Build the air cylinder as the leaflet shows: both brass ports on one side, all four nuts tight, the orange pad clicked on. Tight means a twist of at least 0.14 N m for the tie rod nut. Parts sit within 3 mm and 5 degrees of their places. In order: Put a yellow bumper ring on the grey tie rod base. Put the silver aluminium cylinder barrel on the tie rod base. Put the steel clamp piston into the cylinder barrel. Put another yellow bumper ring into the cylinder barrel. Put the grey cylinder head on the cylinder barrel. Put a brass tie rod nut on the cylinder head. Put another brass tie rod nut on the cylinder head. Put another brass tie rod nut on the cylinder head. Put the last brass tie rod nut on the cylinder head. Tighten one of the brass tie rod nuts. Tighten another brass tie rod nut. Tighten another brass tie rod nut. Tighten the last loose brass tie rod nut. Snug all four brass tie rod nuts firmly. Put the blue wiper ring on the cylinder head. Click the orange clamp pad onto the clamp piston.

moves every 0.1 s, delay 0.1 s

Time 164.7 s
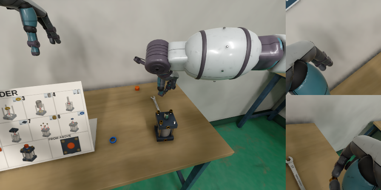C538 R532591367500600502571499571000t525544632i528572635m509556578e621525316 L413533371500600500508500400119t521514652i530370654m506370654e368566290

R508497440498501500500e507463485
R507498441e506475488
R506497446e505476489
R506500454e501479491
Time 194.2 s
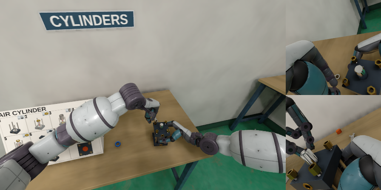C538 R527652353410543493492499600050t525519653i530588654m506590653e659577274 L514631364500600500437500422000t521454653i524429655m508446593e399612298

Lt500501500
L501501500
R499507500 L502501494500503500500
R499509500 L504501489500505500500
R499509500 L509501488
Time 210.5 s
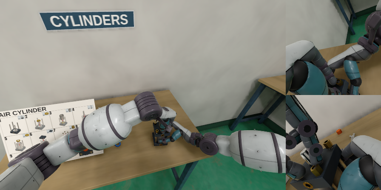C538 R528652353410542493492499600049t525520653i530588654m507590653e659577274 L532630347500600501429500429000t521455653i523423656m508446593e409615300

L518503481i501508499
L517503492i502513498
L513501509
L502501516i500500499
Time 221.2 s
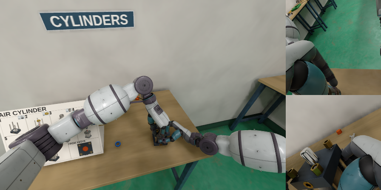C538 R527652354410542493492498600049t525520653i530589655m507591653e659577274 L521631342500600500425500566000t525456654i524429655m508446593e410603310

L514502517t493499499
L506501517t490496498
L494501515t491491497
L487501504t497496498
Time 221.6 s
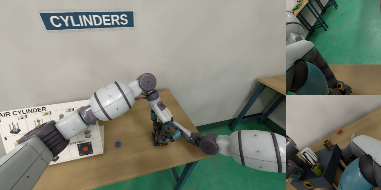C538 R527652353410542493491499600049t525520653i530589655m507591653e659576274 L524631348500600500425500566000t521456653i524428655m508446593e415601313

L486501491t501500500
L485501485
L484501487t502501501i501506499
L495501488i501507498
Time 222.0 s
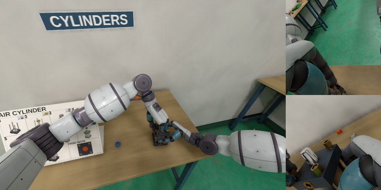C538 R527652353410542493491499600049t525520653i530589655m507591653e659577274 L520631346500600500425500566000t520455653i524424656m508446593e410602311

L509501489
L515502499i500499500
L513501511
L513501517
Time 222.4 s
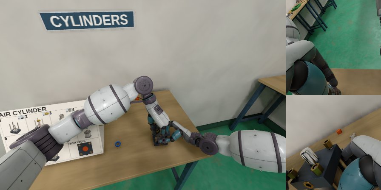C538 R527652354410542493492499600049t525520653i530589655m507591653e659577274 L521631342500600500425500566000t523456654i524430654m508446593e410603310

L514501518t493499499
L506501518t490497499
L494501515t492492497e498494503
L487501503t498496499e488496498
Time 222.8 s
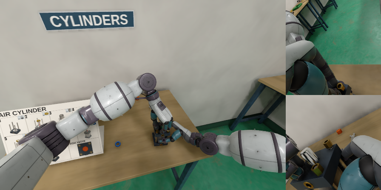C538 R527652353410542493491499600049t524520653i530589655m507591653e659576274 L524631348500600500425500566000t520456653i524428655m508446593e415602313

L486500491t501499500
L485501485t502501501
L484502487i501506499
L495502488i501507498
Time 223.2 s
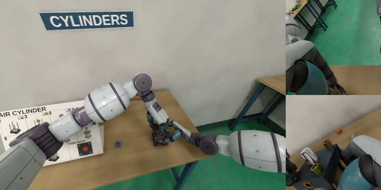C538 R527652353410542493491499600049t525520653i530589655m507591653e659577274 L519631345500600500425500566000t520455653i524425656m508446593e410601311

L509501489t501500500
L515501499i500501500
L513501511i500498501
L513501517
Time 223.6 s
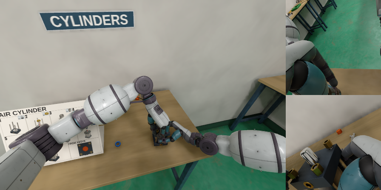C538 R527652354410542493492499600049t525520653i530589655m507591653e659577274 L521631342500600500425500566000t525456654i524430655m508446593e410603310

L514501518t493499499i500499500
L506501518
L495502515t491493498
L487501503t497496499
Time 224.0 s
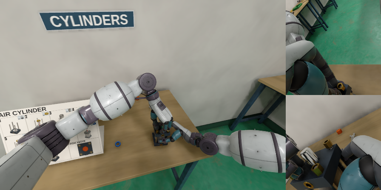C538 R527652353410542493491499600049t524520653i530589655m507591653e659576274 L524631348500600500425500566000t521456653i524428655m508446593e415601313

L486501491t501499500
L485501486
L484502487i501506499
L495501488i501507498
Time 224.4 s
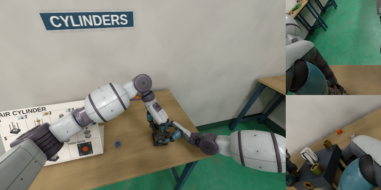C538 R527652353410542493491499600049t525520653i530589655m507591653e659577274 L519631345500600500425500566000t521455653i524424656m508446593e411602311

L509501488i500504499
L515501499i500501500
L513501512t500501500i500499500
L513501518i500499500
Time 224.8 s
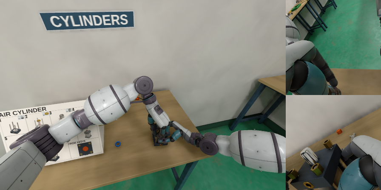C538 R527652354410542493492499600049t525520653i530589655m507591653e659577274 L521631342500600500425500566000t525455653i524430655m508446593e410603310

L515501516t493500500
L514501511t490496499
Lt493492498
Lt497494498
